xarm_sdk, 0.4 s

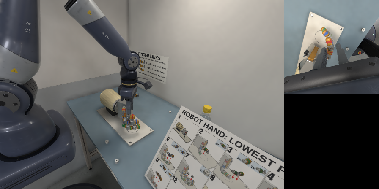R 413 -73 170, 0 0 -100, -77 -64 0, 27. Base. Camera 121 -472 500, 60 66 -46, 75 -66 3
arm.set_servo_cartesian([412.9, -72.9, 169.6, -180.0, -0.2, -50.2])
arm.set_gripper_position(207)
base.move(0.0, 0.0, 0.0)

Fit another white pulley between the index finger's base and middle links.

arm.set_servo_cartesian([333.0, -45.8, 164.9, -179.9, -0.3, -76.1])
base.move(-0.1, 0.0, 0.0)
